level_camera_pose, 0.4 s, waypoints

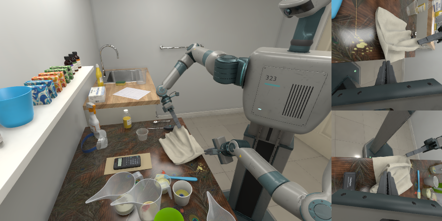R 87 613 948, 45 78 -44, -10 -45 -89, 3. L 235 666 759, -33 67 67, -29 -74 60, 3. Camera 1508, 0 46 89, 100 0 0
R522653487545578456490455411003 L559666440467567567471426560003

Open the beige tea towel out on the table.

R524653487543573447458464416004 L559667440467567566471426560005
